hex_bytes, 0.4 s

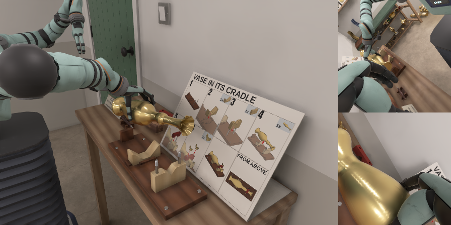R -96 358 755, 25 97 2, 68 -19 70, 79, tips 11 -8 104, 18 83 106, 3 83 106. L -386 220 1080, 0 100 0, -44 0 90, 55, tips 13 -5 105, 18 -72 105, 3 -73 105. Base. Camera 522, 0 44 90, 100 0 0

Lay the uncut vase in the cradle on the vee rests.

5F963B9729E694F9D833780080080080080080080080080080080080080080080052A800800800800800800800800800800800800
